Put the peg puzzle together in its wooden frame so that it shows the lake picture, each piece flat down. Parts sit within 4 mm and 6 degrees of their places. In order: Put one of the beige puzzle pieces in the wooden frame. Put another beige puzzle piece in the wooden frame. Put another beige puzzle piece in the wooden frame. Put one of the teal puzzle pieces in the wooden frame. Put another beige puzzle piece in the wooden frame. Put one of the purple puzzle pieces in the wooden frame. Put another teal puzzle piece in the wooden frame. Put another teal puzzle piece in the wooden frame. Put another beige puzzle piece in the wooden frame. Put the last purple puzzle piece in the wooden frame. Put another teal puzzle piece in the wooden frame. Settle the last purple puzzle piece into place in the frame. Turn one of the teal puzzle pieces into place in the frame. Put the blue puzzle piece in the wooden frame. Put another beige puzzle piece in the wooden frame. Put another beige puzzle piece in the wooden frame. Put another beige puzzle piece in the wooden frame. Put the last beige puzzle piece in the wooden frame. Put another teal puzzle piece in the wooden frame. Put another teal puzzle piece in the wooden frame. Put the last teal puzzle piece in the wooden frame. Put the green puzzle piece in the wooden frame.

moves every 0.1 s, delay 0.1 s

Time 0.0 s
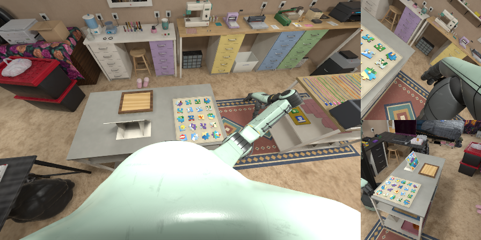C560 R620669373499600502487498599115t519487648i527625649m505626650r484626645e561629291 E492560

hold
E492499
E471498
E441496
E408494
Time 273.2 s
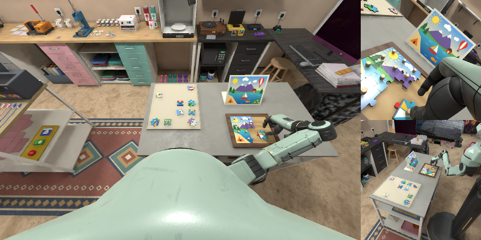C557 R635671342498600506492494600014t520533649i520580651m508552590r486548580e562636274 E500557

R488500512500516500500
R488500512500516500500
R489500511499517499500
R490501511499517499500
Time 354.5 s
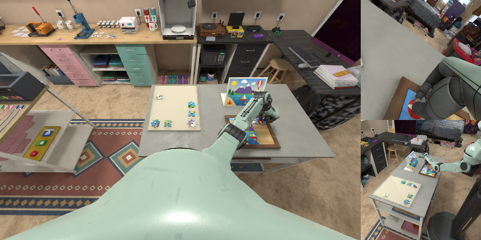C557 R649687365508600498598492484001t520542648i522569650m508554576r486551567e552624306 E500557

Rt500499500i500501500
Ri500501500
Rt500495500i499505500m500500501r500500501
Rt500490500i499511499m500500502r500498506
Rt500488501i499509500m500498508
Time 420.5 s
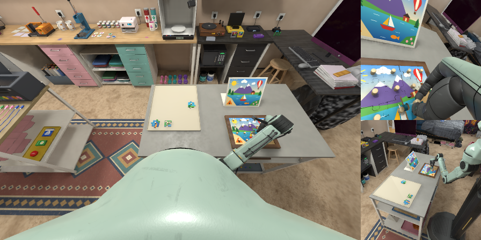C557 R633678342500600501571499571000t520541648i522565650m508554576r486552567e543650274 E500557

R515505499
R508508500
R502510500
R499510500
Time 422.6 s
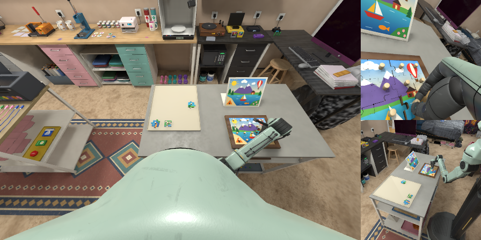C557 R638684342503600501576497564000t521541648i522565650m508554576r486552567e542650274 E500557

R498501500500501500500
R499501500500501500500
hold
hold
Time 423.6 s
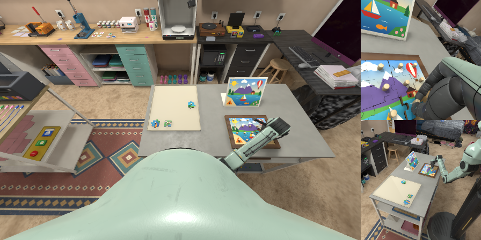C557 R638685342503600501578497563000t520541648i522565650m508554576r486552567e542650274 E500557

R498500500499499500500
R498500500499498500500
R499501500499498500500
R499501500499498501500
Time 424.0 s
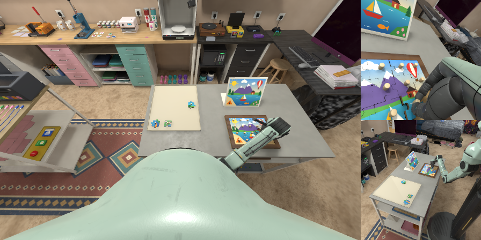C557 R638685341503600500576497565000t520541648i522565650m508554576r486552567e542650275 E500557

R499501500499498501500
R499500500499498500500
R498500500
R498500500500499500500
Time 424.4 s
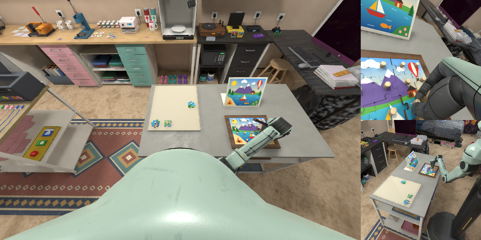C557 R637685341502600499575499567000t520541648i522565650m508554576r486552567e543649275 E500557

hold
hold
hold
R499501501
R500501501500501500500
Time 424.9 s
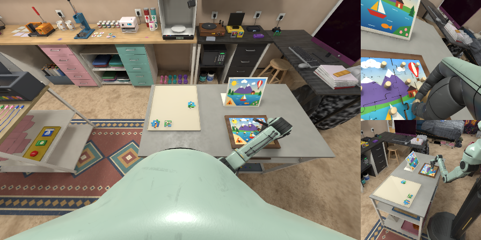C557 R637685342502600499574499567000t520541648i522565650m508554576r486552567e543649275 E500557

R500500501500502500500
hold
R498502500
hold
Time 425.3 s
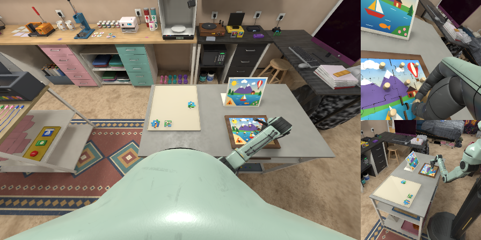C557 R638685342502600499575499566000t520541648i522565650m508554576r486552567e543649275 E500557

R499502500
R499502500
R499502500
R499502500
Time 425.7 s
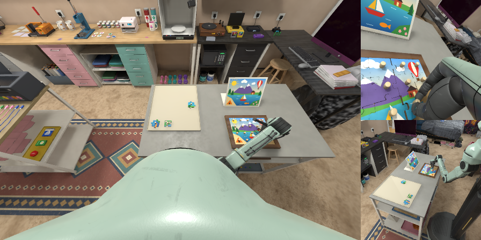C557 R638686342502600499575499566000t520541648i522565650m508554576r486552567e543649275 E500557

R499502500
R499502500
R498502500
hold
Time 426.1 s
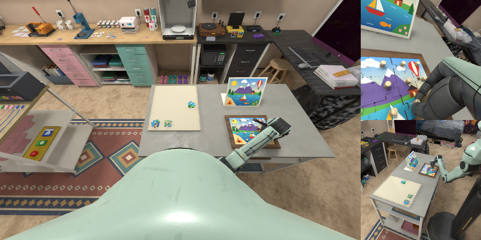C557 R638687342502600499575499566000t520541648i522565650m508554576r486552567e543649275 E500557

R499501500
R499502500
hold
hold
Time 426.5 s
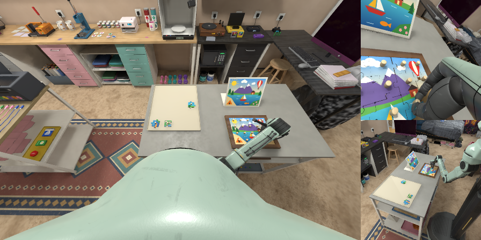C557 R638687342502600499575499566000t520541648i522565650m508554576r486552567e543650275 E500557

R499502500
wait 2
Rt502509498i501492498
Rt500503499i500497499
Rt500499500i500500499
Ri500501500
Rt500499500i500501500
Ri500501500
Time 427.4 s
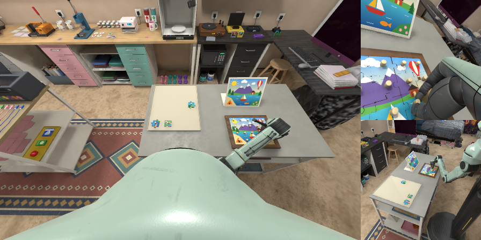C557 R638687342502600499575499566003t520538648i522567650m508554576r486552567e543650275 E500557

Rt500497500i500503500
Rt500493500i499510500m500499503r500499504
Rt500492500i498515500m500497505r500497507
Rt500495501i498515500m500499509r500497508
Rt500499501i498511500m500501506r500498507
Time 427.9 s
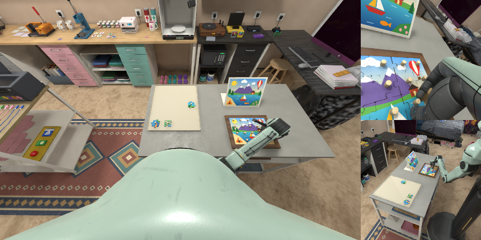C557 R638687342502600499575499566014t520531648i521578650m508552580r487549572e543650275 E500557

Rt500502500m500500504r500500505
Rm500500503r500500504
Rt500506499i500499500m500500504r500500502
Rt501510498i501493499m500501500r500500498
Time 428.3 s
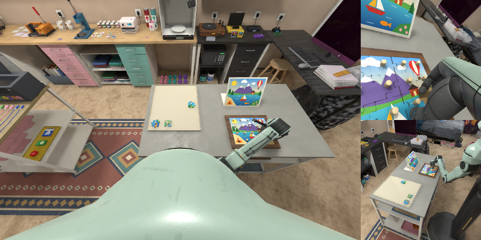C557 R638687342502600499575499566017t520532649i520585649m508552586r487548579e543650275 E500557

Rt501513497i502488498m500500496r500500496
Ri501489498m500500496
Rt500507499m500500496r500500497
Rt500506499i500496500m500500496r500500497
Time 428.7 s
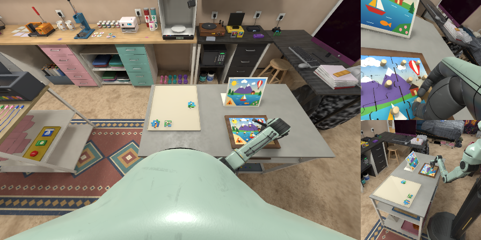C557 R638687342502600499575499566001t520543646i521574648m508552584r487548575e543650275 E500557

R499500501t499489502i499505502m500500503r500500505
R499500501t499486502i499506502
Rt499485502i499506502
Rt500496501m500500503
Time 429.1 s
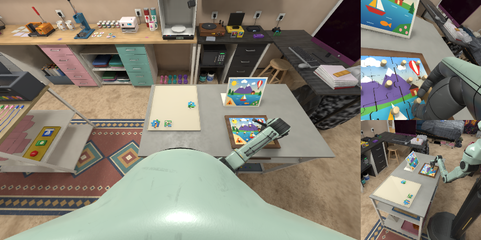C557 R638687342502600499575499566013t519533648i521578650m508552585r487548579e543650275 E500557

Rt500501500m500500503
R499500500
R499498500t500502500m500501502
R499495500
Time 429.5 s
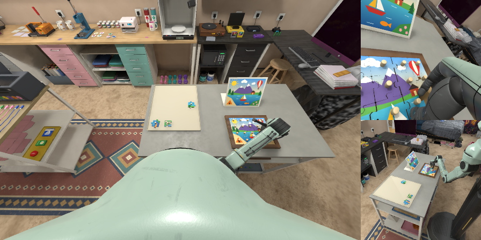C557 R638687342502600499575499566014t519532649i520580650m508552588r487548580e543649275 E500557

R499492500
R498490500
R498488500
R498485501
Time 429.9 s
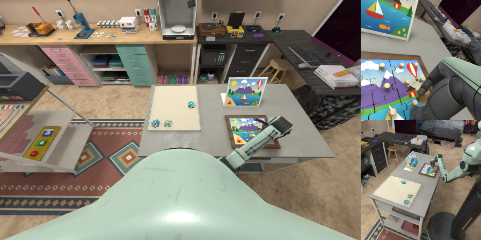C557 R638682342502600499575499566014t519533649i520580650m508553589r487548580e544649275 E500557

R497486501500497500500
R492490501500493500500
R480495502499489500500
R467499504500486500500
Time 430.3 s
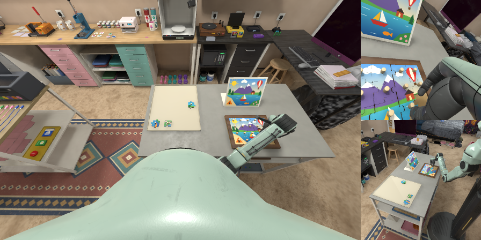C557 R634677343503600499568499573014t519533649i520580650m508553589r487548580e543649275 E500557

R457500505500486501500
R452499506500487501500
R451500507500488501500
R450501506500489501500
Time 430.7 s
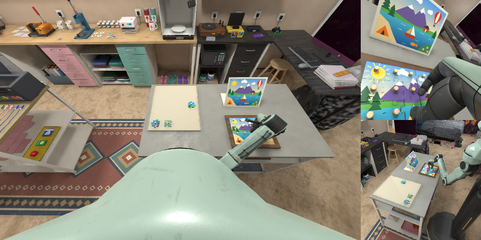C557 R614677345503600500553499585014t519533649i520580650m508553589r487548580e534655272 E500557

R450501506500490501500
R450501506500491501500
R450501507500491501500
R449500507500491501500
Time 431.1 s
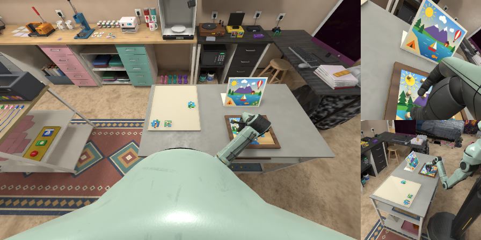C557 R593677348503600501540498592014t519533649i520580650m508553589r487548580e523659269 E500557

R450501507499491501500
R451501507499491501500
R451501507500491501500
R450502507500491501500
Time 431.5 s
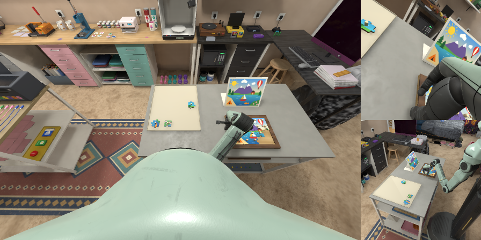C557 R572676351503600501527499596014t519533649i520580650m508553589r487548580e514662266 E500557

R449502506500491501500
R450501506500491501500
R451501506500490502500
R451501507500489502500
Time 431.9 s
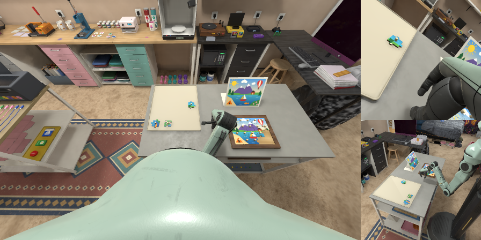C557 R550676354502600501513499599014t519533649i520580650m508553589r487548580e507664262 E500557

R451501507500489501500
R451501506500490501500
R451502506500491501500
R450502506500491501500
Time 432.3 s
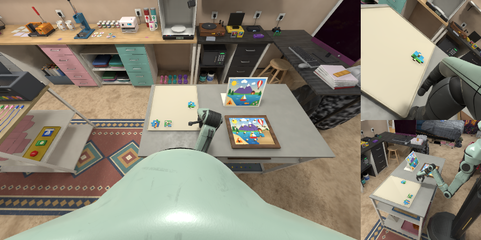C557 R528676357501600501498499600014t519533649i520580650m508553589r487548580e502665260 E500557

R450502506500491501500
R451502506500491501500
R451502507500491501500
R450502507500491501500
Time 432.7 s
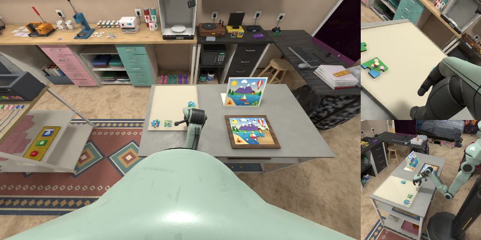C557 R507677360501600501484499599014t519533649i520580650m508553589r487548580e499665259 E500557

R450503507500491501500
R451503507500491501500
R451503507500491501500
R451504507500491502500
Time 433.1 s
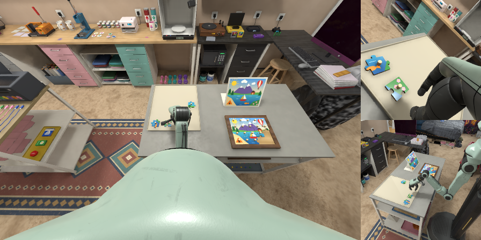C557 R485677362501600501471500596014t519533649i520580650m508553589r487548580e495665262 E500557

R451505507500490502500
R451505507501489501500
R453506507501487501500
R457506506500486501500
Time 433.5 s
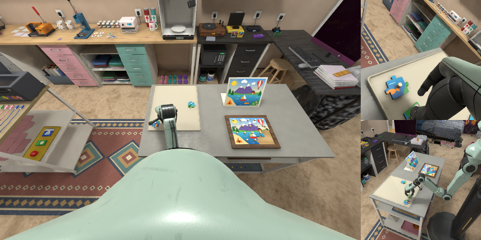C557 R463679365500600501455499589014t519533649i520580650m508553589r487548580e492664266 E500557

R468506505500487501500
R480507504500489501500
R490510502500493501500
R496512501500496501500
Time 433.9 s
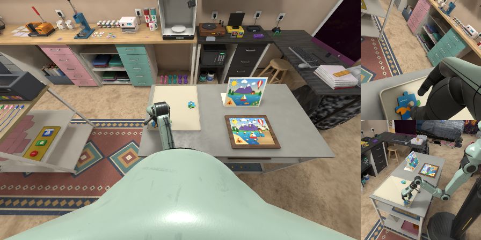C557 R453682367500600500441499581014t519533649i520580650m508553589r487548580e490663270 E500557

R499513501500498501500
R499513501
R499512500
R499509500
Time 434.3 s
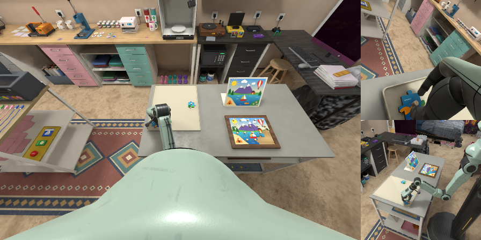C557 R453687367499600500440499580014t519533649i520580650m508553589r487548580e490663268 E500557

R500507501
R499506501
hold
R499502500
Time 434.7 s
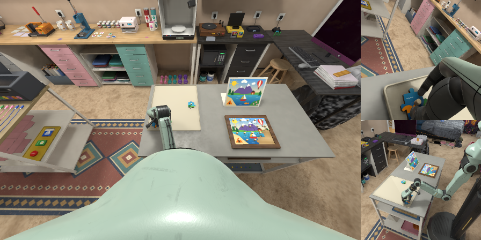C557 R453689367499600500440499580014t519533649i520580650m508553589r487548580e490663267 E500557

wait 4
R499502501
hold
R499502501
hold
hold
R499501501501500500500t500502500i500497500
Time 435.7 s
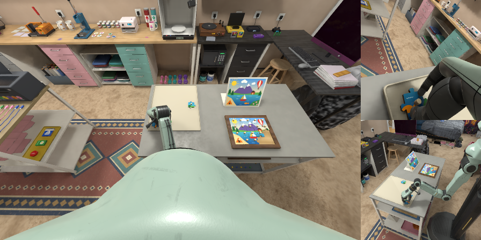C557 R453689367499600500440499580014t519533649i520580650m508553589r487548580e491663267 E500557

R500501502t500506500i501494500
Ri501494500
Rt500505500i501494500
Rt500505500i500494500
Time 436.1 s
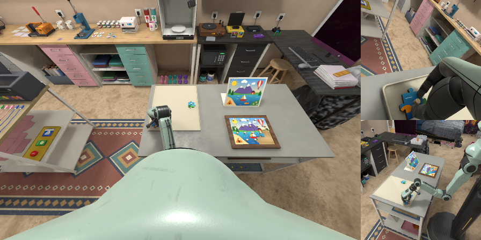C557 R453689368498600501440498580005t520539649i521573651m508553589r487548580e491663267 E500557

Rt500505500i500494500
Rt500505500i501494500
R499501500t500502499i500497499
R499498500t500506498i501493498m500500499r500500498
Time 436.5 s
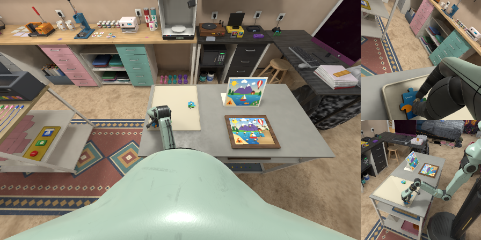C557 R453689368498600501440498580000t519542649i522569651m508553589r487548580e491663267 E500557

R499495500t501511496i502489496m500500496r500500496
R499491500t501514495i502487495
R499488501t502513496m500500496r500500496
R500485501500502500500t502513496i502486495m500500496r500500497
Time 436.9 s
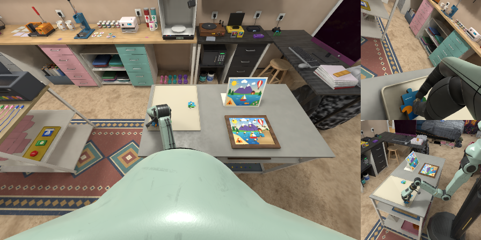C557 R453685368498600502440498580000t519543648i522568650m508553585r487549576e490663269 E500557

R504484500500506500500m500500496r500500497
R517488496499510500500m500500496r500501497
R532493493499514500500
R541496492500514500500m500500496r500501497
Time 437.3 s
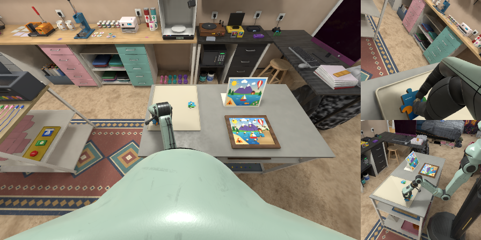C557 R462679366498600501452498588000t519543648i522568650m508553580r487549572e492663267 E500557

R544497491500512500500
R546498491500511499500m500500497r500501497
R547499491500510499500t503513496m500501498
R547500491499509499500
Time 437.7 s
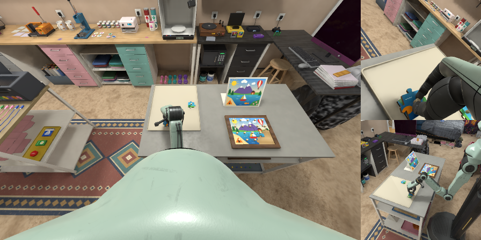C557 R483677362498600502468497595000t519543648i522568650m508553577r486550569e496665260 E500557

R546500491499508499500r500501499
R546500491499508499500
R546500491500508499500
R546500491500508499500
